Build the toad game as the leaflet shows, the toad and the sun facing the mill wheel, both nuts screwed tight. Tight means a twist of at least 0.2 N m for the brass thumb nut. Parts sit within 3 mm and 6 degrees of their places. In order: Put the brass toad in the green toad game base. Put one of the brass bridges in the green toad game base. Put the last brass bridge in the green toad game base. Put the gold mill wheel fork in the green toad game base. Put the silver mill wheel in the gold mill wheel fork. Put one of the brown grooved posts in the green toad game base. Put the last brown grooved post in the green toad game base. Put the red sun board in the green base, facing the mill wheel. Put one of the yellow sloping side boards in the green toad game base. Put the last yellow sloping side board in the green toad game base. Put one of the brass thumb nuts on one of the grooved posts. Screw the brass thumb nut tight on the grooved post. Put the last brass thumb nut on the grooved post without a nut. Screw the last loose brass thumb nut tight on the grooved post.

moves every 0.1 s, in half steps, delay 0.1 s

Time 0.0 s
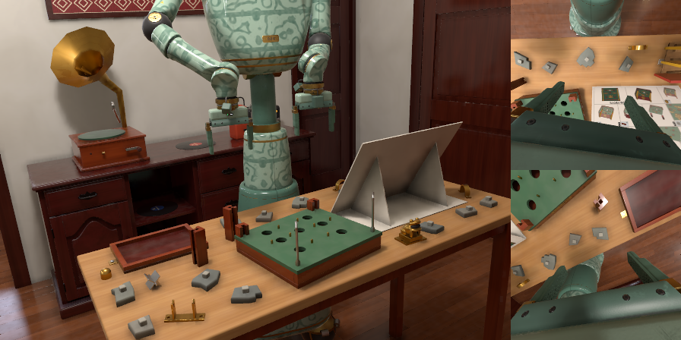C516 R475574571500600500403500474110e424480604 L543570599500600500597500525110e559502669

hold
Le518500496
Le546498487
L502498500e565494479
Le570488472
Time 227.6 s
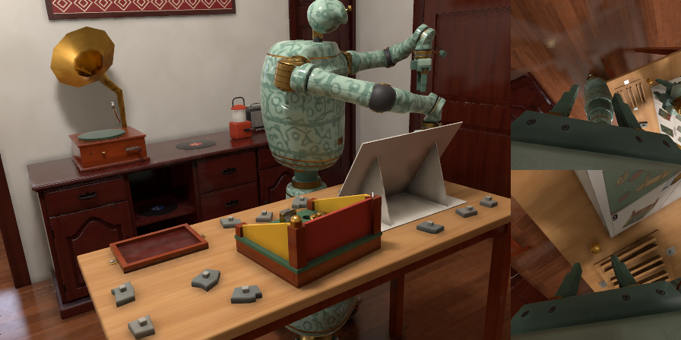C516 R653618632500600500402500482054e595546593 L670555706500600500484500401062e655523774

R500528498
R498510498500500500500
hold
hold
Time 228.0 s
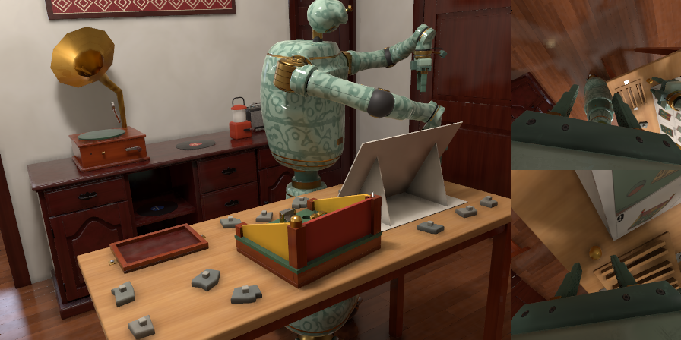C516 R652621632500600500402500482054e594548594 L670555706500600500484500401062e655523774

hold
R501514494
R500530490
R498542492
R499540496
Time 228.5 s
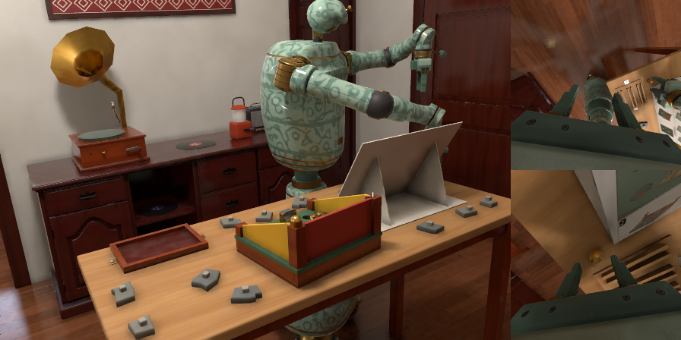C516 R652626631500600500402500482054e594551595 L670555706500600500484500401062e655523774

R500534500
R500524502
R498512500
hold
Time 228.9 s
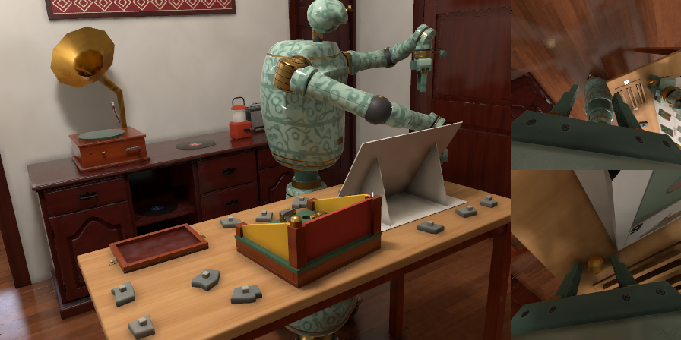C516 R653632631500600500402500482054e593554597 L670555706500600500484500401062e655523774

hold
hold
hold
R500498500500500500460
R500498500500500500460
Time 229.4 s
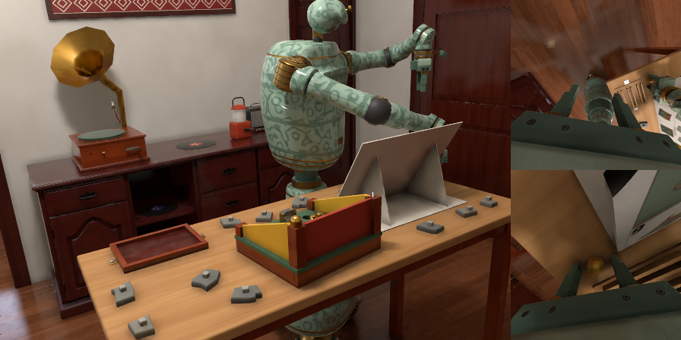C516 R652632630500600500402500482051e593554597 L670555706500600500484500401062e655523774

R500500502500500500464
R498500500
R498486500
R500462500
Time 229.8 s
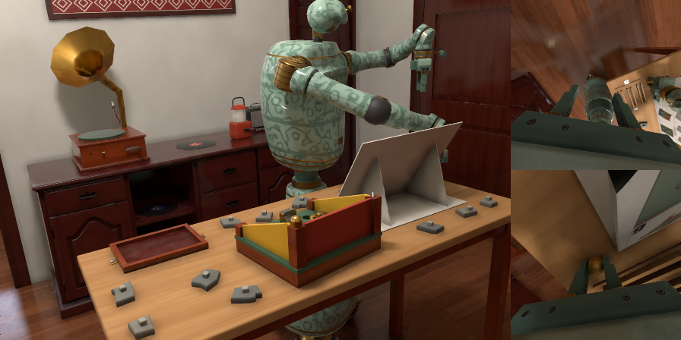C516 R652632630500600500402500482026e593554597 L670555706500600500484500401062e655523774

R500432500
R498408500
R500392498
R500386498
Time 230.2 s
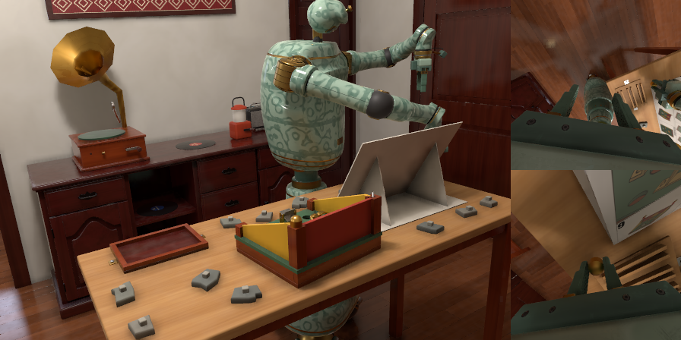C516 R652617631501600500402500482026e594544591 L670555706500600500484500401062e655523774

R498384498
R496382499500498500500
R488386492500490500500
R472392484500478502500
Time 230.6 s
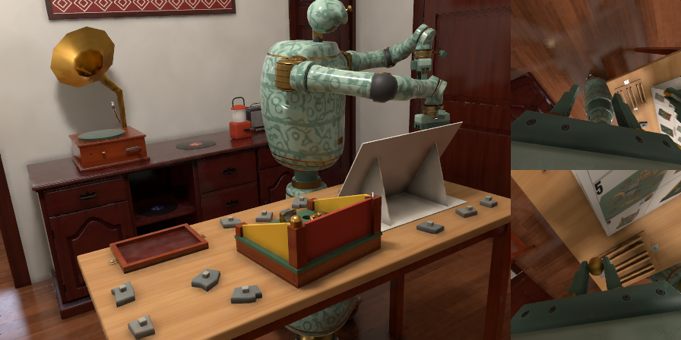C516 R652593630501600500402501481026e594529586 L670555706500600500484500401062e655523774

R452412470498462502500
R433440458498448502500
R421464448500440502500
R416476445500436502500
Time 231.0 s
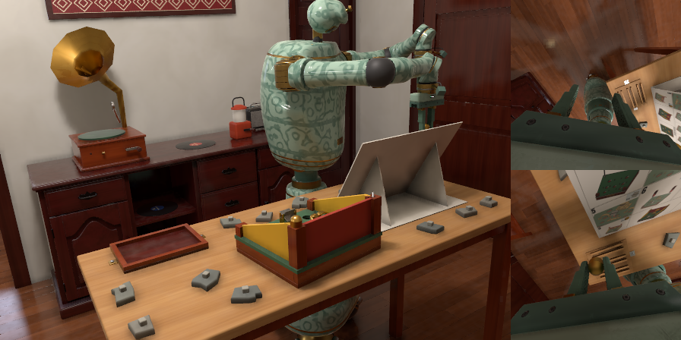C516 R641577624501600500412501453026e585522574 L670555706500600500484500401062e655523774

R414482448498434502500
R415482450498434502500
R414482448498434502500e426512447
R414482446498434502500
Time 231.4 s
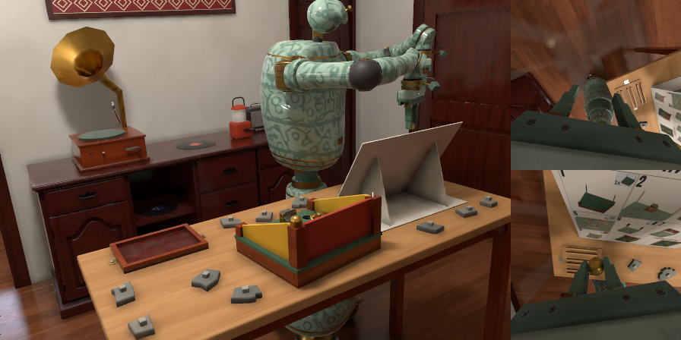C516 R621572612501600500448501415026e570523561 L670555706500600500484500401062e655523774

R416482445498434502500
R420482444498434502500
R424482443498436502500
R427482441498436502500
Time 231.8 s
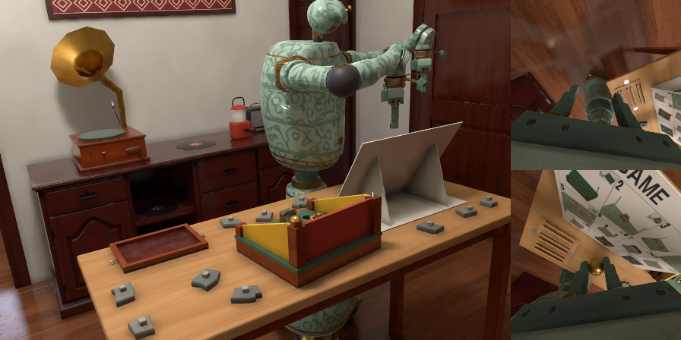C516 R605569600501600500492500400026e551525552 L669555706500600500484500401062e655523774

R432482435498434502500e409514478
R437484430498434502500
R442484427498434502500
R446482424498434502500
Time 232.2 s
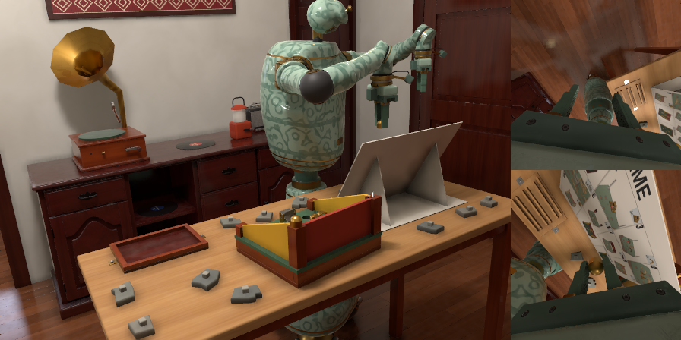C516 R593566588501600500533500406026e532527549 L669555706500600500484500401062e655523774

R451482421498434502500
R457482418498434502500
R462482414498434502500
R466482411498436502500
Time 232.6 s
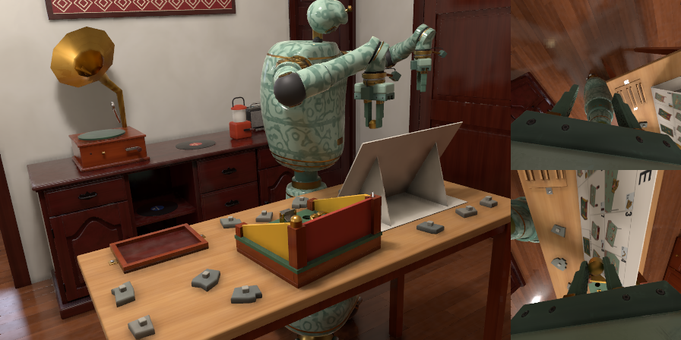C516 R583562572500600500573500432026e516527550 L669555706500600500484500401062e655523774

R471482406498436500500
R474482403500434500500
R476482403500434500500
R476482403498434500500
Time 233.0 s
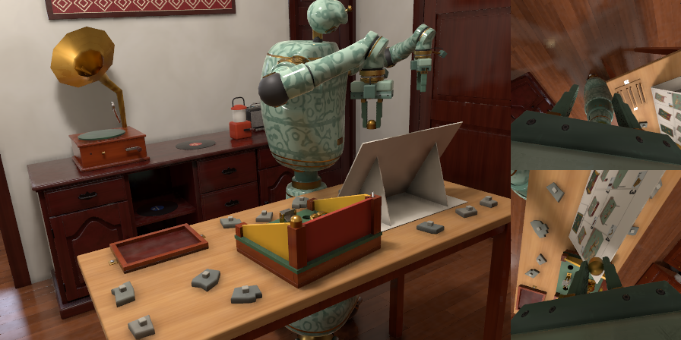C516 R578558553500600501596500472026e509527551 L669555706500600500484500401062e655523774

R478482402498434500500
R478482404498436500500e502496500
R478484404498436500500e506492499
R477486407498436500500e508490498
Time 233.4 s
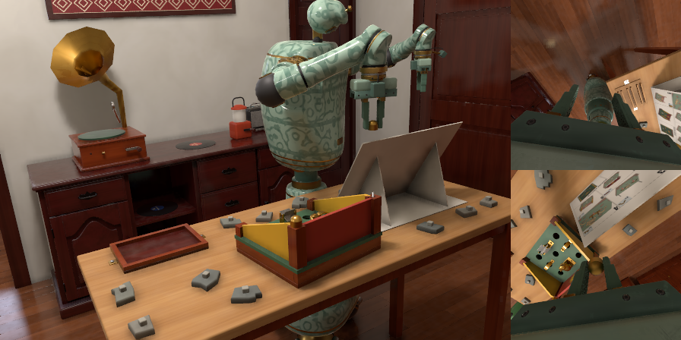C516 R573554532500600501598500519026e509526551 L669555706500600500484500401062e655523774

R479504417498442500500e510496498
R484534430498454500500e508508498
R489568451498468500500
R492596475498482500500
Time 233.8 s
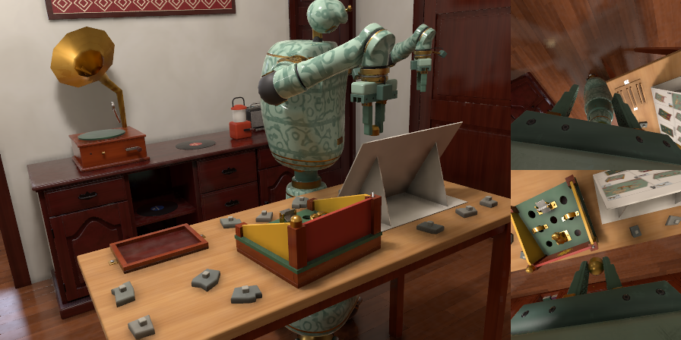C516 R569558516500600501584500554026e511528551 L669555706500600500484500401062e655523774

R496606491
R498600498
R498584500500498498500
R498566500
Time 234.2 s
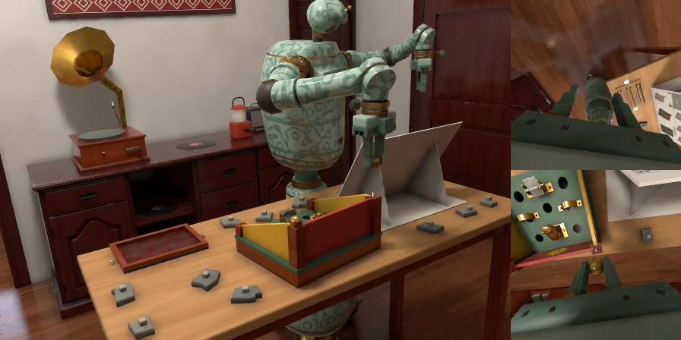C516 R569579514499600500581500558026e508533552 L669555706500600500484500401062e655523774

R498540500
R498518502
hold
hold
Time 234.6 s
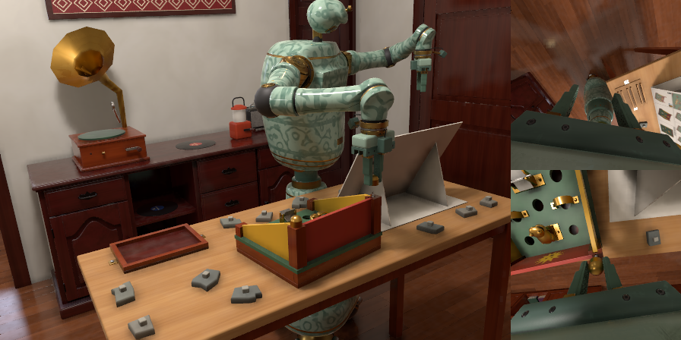C516 R569586514500600500581500559026e507534552 L669555706500600500484500401062e655523774

hold
hold
hold
R500498500
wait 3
R500502500
R500506502
R500510502
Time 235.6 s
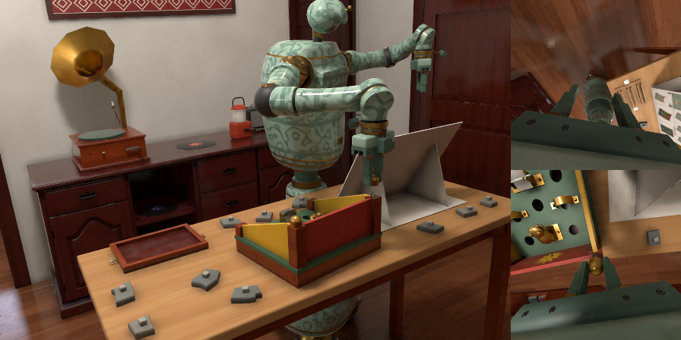C516 R569587514500600500581500559026e507535552 L669555706500600500484500401062e655523774

R498510500
R498510500
R498510500
R500510502
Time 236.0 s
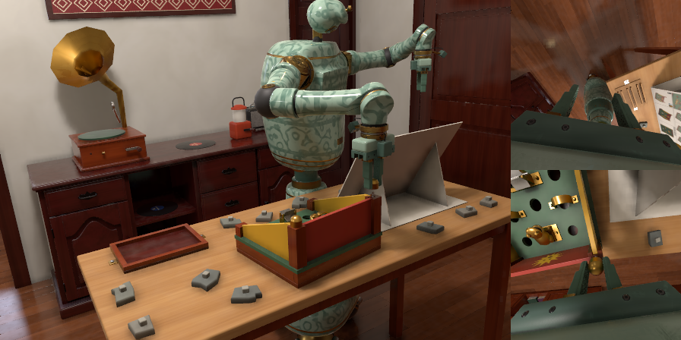C516 R569589514500600500581500559026e507535552 L669555706500600500484500401062e655523774

R500510502
R500510500
R498510500
R498510500
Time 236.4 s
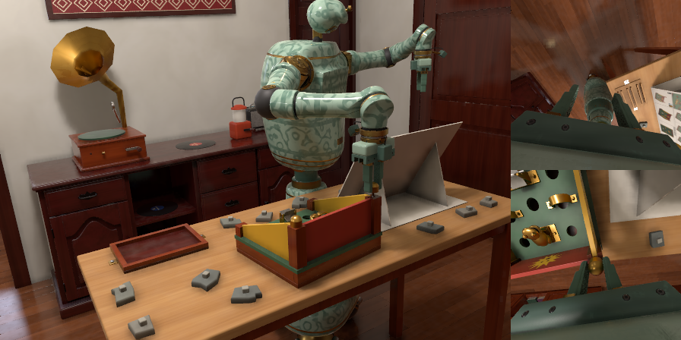C516 R569592514500600500581500559026e507536552 L669555706500600500484500401062e655523774

R498510500
R500510500
R500508502
R500498500
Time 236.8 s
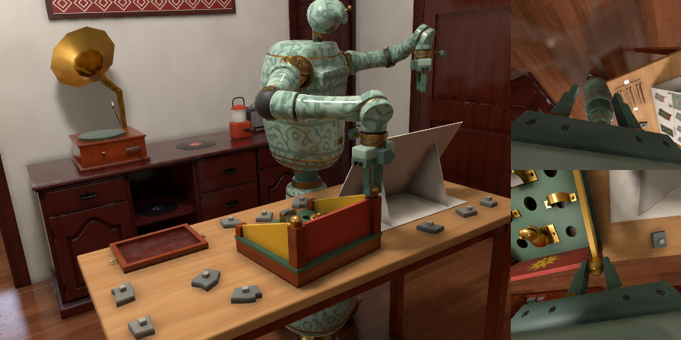C516 R569593514500600500581500559026e507536552 L669555706500600500484500401062e655523774

hold
hold
hold
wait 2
R500498502500500500507
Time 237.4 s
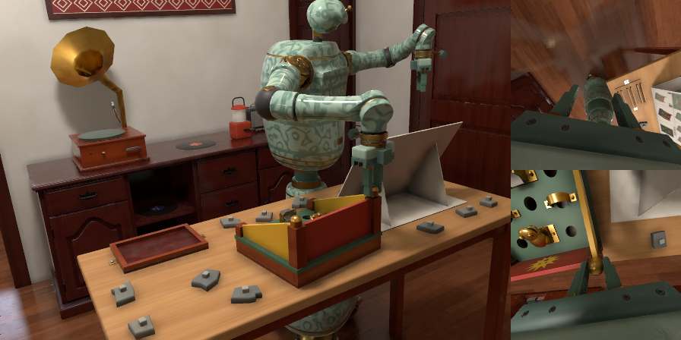C516 R569593514500600500581500559026e507536552 L669555706500600500484500401062e655523774

hold
R500498502500514500500
R500498502500552500500
R500498502500588500500
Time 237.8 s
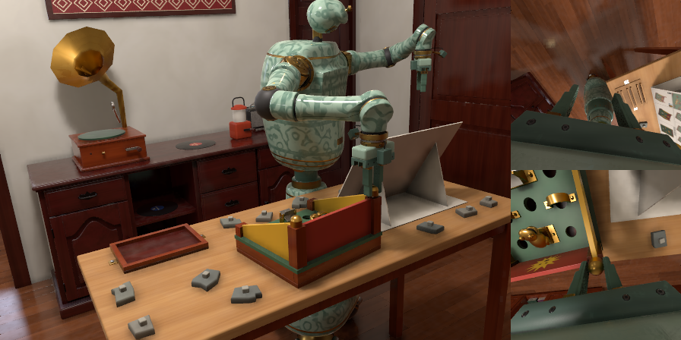C516 R569593514500600500585500552026e507536552 L669555706500600500484500401062e655523774

R500498502500606500500
R500498500500608500500
R500498500500608500500
R498498500500608502500
